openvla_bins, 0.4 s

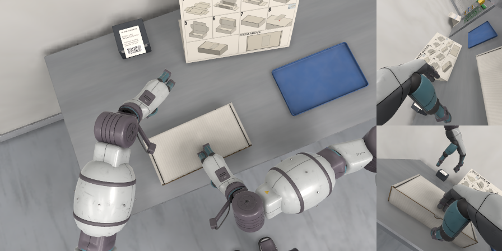R 74 139 979, -7 2 100, -44 -90 -1, 62, tips 21 17 153, 30 99 155, 6 99 154. L -97 -90 921, -1 -7 100, -56 82 5, 105, tips 21 5 154, 30 -121 155, 6 -121 155. Base. Camera 1079, 0 -18 -98

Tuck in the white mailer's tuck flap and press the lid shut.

128 128 128 128 128 128 131 128 128 128 128 128 128 128 128 128 126 126 125 130 128 123 225 128 128 128 128 128 128 128 128 128 128 128 128
